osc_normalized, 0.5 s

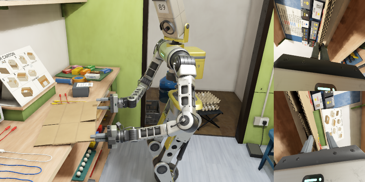R 504 2 57, 100 0 0, 0 0 100, 44. L 523 314 16, 100 0 0, 0 -1 -100, 7. Base. Camera 430 1300 675, -12 -92 -38, -99 12 1

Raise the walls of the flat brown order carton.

[0.001, 0.130, 0.015, 0.003, -0.010, -0.004, 0.20, 0.000, 0.000, 0.000, 0.000, 0.000, 0.000, 0.99, 0.000, 0.000, 0.000]
